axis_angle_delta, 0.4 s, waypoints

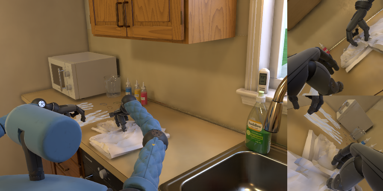R 822 -75 940, 22 2 -98, 83 53 19, 35, tips 17 21 124, 26 73 125, 6 73 124, -13 41 67. L 806 144 969, 30 -31 -90, -64 64 -43, 29, tips 17 -24 123, 26 -70 125, 6 -70 124, -13 -40 67. Camera -446 -391 1499, 94 14 -29, 14 -99 -5

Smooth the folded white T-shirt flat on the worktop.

right position: 0.0 0.0 0.0; rotation: 0.12 -0.55 -0.83 0.7; gripper: 2.0; thumb: 0.0 0.8 0.0; index: -0.1 -1.0 0.0; middle: 0.0 -0.7 0.0; ring: 0.0 0.0 0.0
left position: 0.0 0.0 0.0; rotation: -0.40 -0.74 0.54 0.6; gripper: 2.9; thumb: 0.0 0.0 0.0; index: 0.0 0.0 0.0; middle: 0.0 0.0 0.0; ring: 0.0 0.0 0.0
